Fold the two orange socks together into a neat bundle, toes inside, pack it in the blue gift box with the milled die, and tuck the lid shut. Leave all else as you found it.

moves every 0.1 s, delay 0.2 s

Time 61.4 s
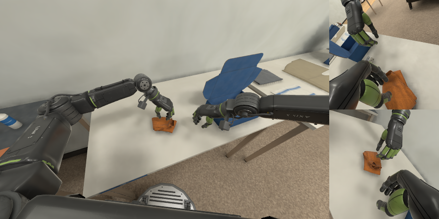C548 R544611327499600500426499568019t515530625i521564625m504564625r488564621l473566610e620535271 L499616342491600502401491510023t515473624i521434626m504434625r488434621l472432610e413570311 E505548

R508509513500506500500r500509500l500508499 L492504498500500498500m500487500r500487500
R508510515500506500500 L493506498t500506500l501495499
R507510516500506500500 L493508498500500498500
R506509517500506500500 L495508498500500498500
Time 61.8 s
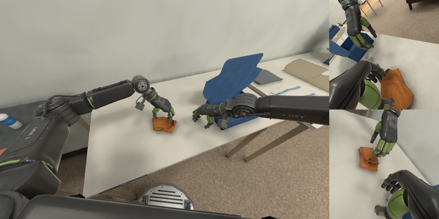C548 R546614331500600500430500571045t515517625i521577625m504577625r488576622l473579610e620536273 L497617342493600501401492510055t515488625i521417626m504419626r487419622l472414610e411570310 E505548

R505508518501506500500e493502510 L496509498500500498500r500499500
R503507518501506500500 L499509499500500498500
R502506518500506500500 L502509499
R501504518500505500500 L505507499500500499500
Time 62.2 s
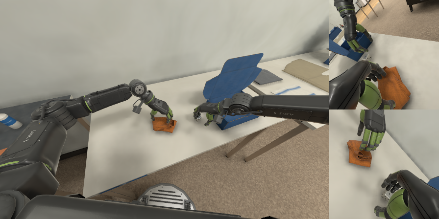C548 R550619339499600500438500578048t515516625i521578625m504579625r488578622l473581609e618538276 L495622341496600501401496510062t515492625i521415626m504415626r487414622l473412609e408573308 E505548

R501503519500505500500 L506507499
R500504519501505500500 L507506499
R500505519501504500500 L507506498
R500510513500504500500 L505508498
